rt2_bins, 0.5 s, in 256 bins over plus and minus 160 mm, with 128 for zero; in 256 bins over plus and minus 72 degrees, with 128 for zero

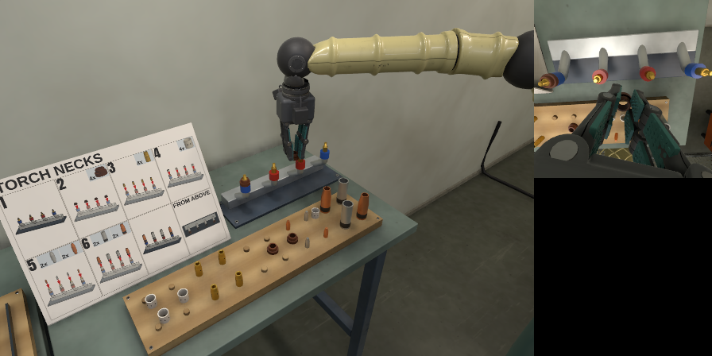R 790 97 151, -1 1 -100, -13 -99 0, 17. Camera 55 452 643, 76 -29 -58, -37 -93 -2

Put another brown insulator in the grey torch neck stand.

0 157 99 122 128 128 130 232
